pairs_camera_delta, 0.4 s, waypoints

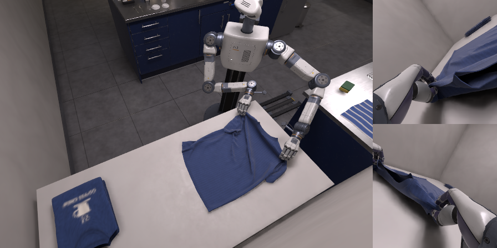R 419 -71 1455, -13 94 31, -50 21 -84, 0, tips 16 51 119, 19 61 126, 3 56 125, -12 52 122, -27 55 109. L 594 202 1257, -36 85 38, 49 -17 85, 0, tips 14 -49 120, 19 -58 126, 4 -59 125, -12 -52 122, -27 -54 109. Base. Camera 1183, 0 -59 -81

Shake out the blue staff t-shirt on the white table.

R: position x=+1 y=+1 z=+3 rotation rx=+0.2 ry=+0.1 rz=-0.4 thumb thumb_x=+4 thumb_y=+22 thumb_z=-13 index index_x=+1 index_y=-22 index_z=-9 middle middle_x=+1 middle_y=-8 middle_z=-4 | L: position x=+1 y=+1 z=+3 rotation rx=+0.0 ry=+0.0 rz=+0.0 thumb thumb_x=+5 thumb_y=-22 thumb_z=-12 index index_x=+0 index_y=+21 index_z=-9 middle middle_x=+1 middle_y=+10 middle_z=-5 ring ring_x=+0 ring_y=-1 ring_z=+0 little little_x=+0 little_y=+0 little_z=+0
